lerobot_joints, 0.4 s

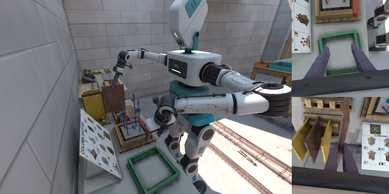R joints 102 65 -92 113 77 -79 -128, 523 -314 1055, 44 -2 -90, 5 100 0, 12. L joints 104 70 -113 111 111 -62 -50, 423 242 960, 5 -42 -91, -99 -11 0, 60. Torso joints 400. Base. Camera 632 719 1439, -32 -84 -44, -93 37 -3
{"right_j1.pos": 101.8, "right_j2.pos": 65.5, "right_j3.pos": -92.3, "right_j4.pos": 113.0, "right_j5.pos": 77.2, "right_j6.pos": -79.2, "right_j7.pos": -128.2, "right_grip.pos": 9, "left_j1.pos": 104.4, "left_j2.pos": 69.8, "left_j3.pos": -112.9, "left_j4.pos": 111.0, "left_j5.pos": 110.6, "left_j6.pos": -62.1, "left_j7.pos": -49.8, "left_grip.pos": 47, "t1.pos": 400.4, "forward.pos": 0.0, "left.pos": 0.0, "turn_left.pos": 0.0}

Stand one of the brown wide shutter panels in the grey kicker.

{"right_j1.pos": 102.0, "right_j2.pos": 56.3, "right_j3.pos": -92.8, "right_j4.pos": 115.1, "right_j5.pos": 73.0, "right_j6.pos": -92.2, "right_j7.pos": -93.8, "right_grip.pos": 0, "left_j1.pos": 104.3, "left_j2.pos": 69.8, "left_j3.pos": -113.0, "left_j4.pos": 111.0, "left_j5.pos": 110.5, "left_j6.pos": -61.9, "left_j7.pos": -49.8, "left_grip.pos": 47, "t1.pos": 401.7, "forward.pos": 0.0, "left.pos": 0.0, "turn_left.pos": 0.0}
